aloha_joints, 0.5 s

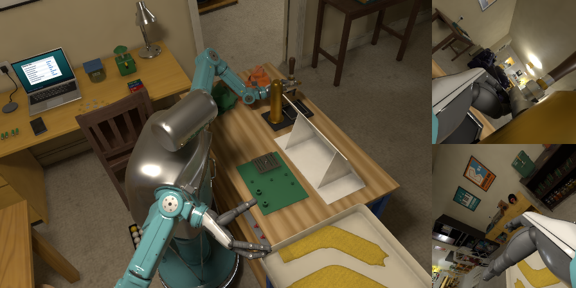R joints 60 97 15 142 -108 87 -16, 408 -358 481, 93 37 1, 35 -89 -29, 96, tips 15 -12 123, 21 106 124, 4 106 125. L joints 41 104 -78 107 -71 -59 -97, 478 563 165, 89 -43 15, -43 -90 0, 8, tips 15 -30 124, 16 -60 124, 6 -44 63. Torso joints 213. Base. Camera 461 -762 1223, -20 65 -73, 98 18 -11
[0.707, 1.815, -1.354, 1.872, -1.244, -1.025, -1.699, 0.08, 0.015, -0.030, 0.124, 0.016, -0.060, 0.124, 0.006, -0.044, 0.063, 1.048, 1.693, 0.268, 2.479, -1.878, 1.512, -0.283, 1.00, 0.015, -0.012, 0.123, 0.021, 0.106, 0.124, 0.004, 0.106, 0.125, 0.213, 0.000, 0.000, 0.000]

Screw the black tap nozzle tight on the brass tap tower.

[0.650, 1.649, -1.200, 1.291, -2.151, -1.116, -0.811, 0.15, 0.015, -0.025, 0.124, 0.016, -0.065, 0.124, 0.006, -0.045, 0.062, 1.048, 1.692, 0.267, 2.479, -1.878, 1.512, -0.284, 1.00, 0.015, -0.012, 0.123, 0.021, 0.106, 0.124, 0.004, 0.106, 0.125, 0.213, 0.000, 0.000, 0.000]
